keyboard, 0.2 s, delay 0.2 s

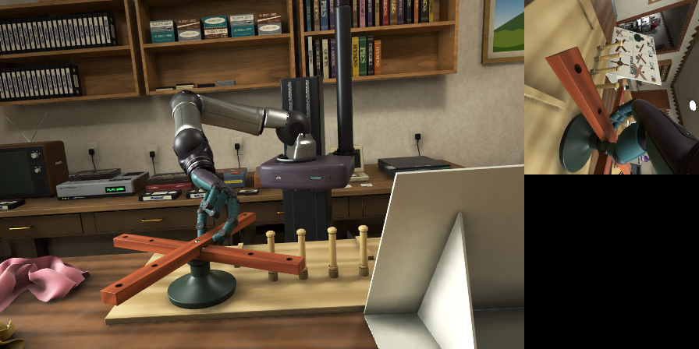R -115 242 664, -26 77 -59, 89 -6 -46, 24, tips 14 27 124, 23 66 125, 7 66 125, -10 43 56, -22 42 51. Base. Camera 348, -1 19 98, 100 7 0

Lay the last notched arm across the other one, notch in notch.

> f4 x15
